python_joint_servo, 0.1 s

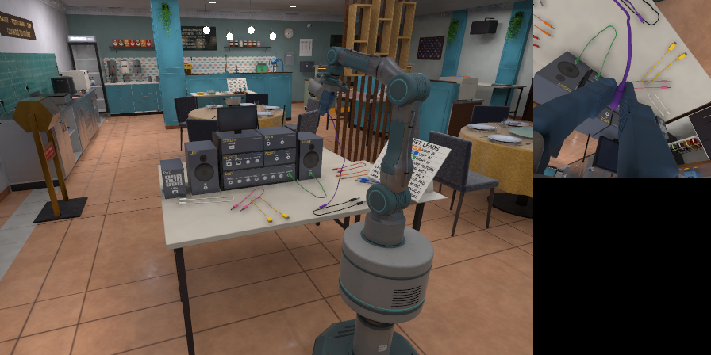R joints -17 -8 88 3 85 -14, 418 133 1262, 23 13 -96, -52 85 -1, 10. Torso joints 65. Base. Camera -973 705 1511, 91 -20 -36, -22 -98 -1
arm.servo_j([-0.295, -0.144, 1.541, 0.060, 1.478, -0.253])
arm.gripper.move(0.010)
torso.move(0.065)
base.move(0.000, 0.000, 0.000)

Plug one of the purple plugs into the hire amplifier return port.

arm.servo_j([-0.333, -0.117, 1.461, 0.054, 1.529, -0.213])
arm.gripper.move(0.006)
